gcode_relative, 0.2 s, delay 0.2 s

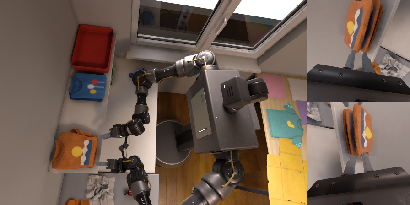R 613 44 396, 87 14 -47, 46 7 88, 22. L 629 185 396, 87 -10 -47, -47 6 -88, 22. Base. Camera 489 202 1434, -16 -32 -93, -99 8 14

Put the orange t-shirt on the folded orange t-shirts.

T1 G91 G1 X-3.6 Y-4.2 Z23.5 A-0.6 B0.8 C0.9 S22.0
T2 G91 G1 X-3.7 Y-0.3 Z24.2 A0.1 B0.8 C-0.1 S22.0
